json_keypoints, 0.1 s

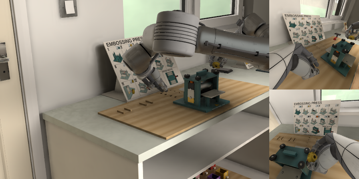R 549 -89 928, -8 60 -80, 99 -7 -15, 28, tips 15 28 134, 26 72 136, 7 72 135, -11 46 61. L 567 252 894, -29 -56 -78, -89 46 0, 4, tips 17 -41 134, 25 -61 136, 7 -61 135, -11 -43 71. Base. Camera -283 1229 1281, 69 -67 -29, -70 -71 -3
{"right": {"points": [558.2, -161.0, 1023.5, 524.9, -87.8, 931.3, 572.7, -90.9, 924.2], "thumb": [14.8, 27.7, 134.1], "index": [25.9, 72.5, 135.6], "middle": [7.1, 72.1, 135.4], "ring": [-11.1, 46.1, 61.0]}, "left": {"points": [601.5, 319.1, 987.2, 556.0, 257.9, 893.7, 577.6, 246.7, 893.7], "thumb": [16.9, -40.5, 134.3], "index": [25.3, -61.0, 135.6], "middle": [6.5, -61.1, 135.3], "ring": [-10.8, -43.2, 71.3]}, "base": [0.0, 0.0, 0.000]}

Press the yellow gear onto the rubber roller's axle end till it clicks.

{"right": {"points": [557.1, -190.6, 996.8, 532.1, -102.6, 917.3, 565.1, -104.7, 911.7], "thumb": [14.8, 33.2, 133.1], "index": [25.1, 68.3, 134.6], "middle": [7.1, 70.1, 134.4], "ring": [-11.1, 46.2, 61.0]}, "left": {"points": [594.7, 306.0, 966.6, 552.2, 230.2, 883.0, 575.4, 221.2, 883.0], "thumb": [17.2, -40.0, 134.5], "index": [25.4, -61.1, 135.8], "middle": [6.5, -61.4, 135.5], "ring": [-10.8, -43.3, 71.7]}, "base": [0.1, -0.1, 0.000]}
